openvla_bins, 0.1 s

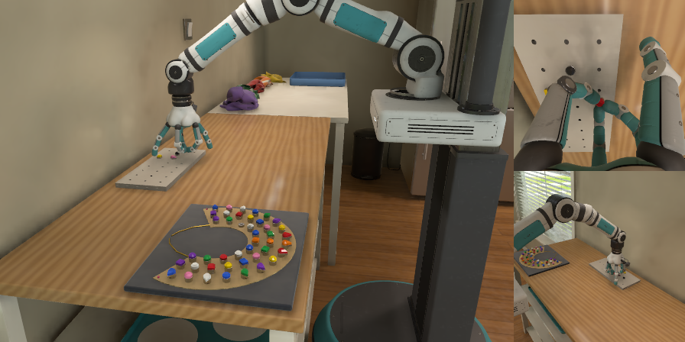R -227 -62 1353, 1 94 34, 41 31 -86, 9, tips 0 -12 132, 90 -29 145, 7 11 132, -8 10 132, -91 -29 144. Base. Camera 444, -1 -94 -34

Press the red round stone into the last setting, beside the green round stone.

130 127 121 128 126 127 0 128 128 128 128 128 128 128 129 129 128 128 128 128 128 128 128 128 128
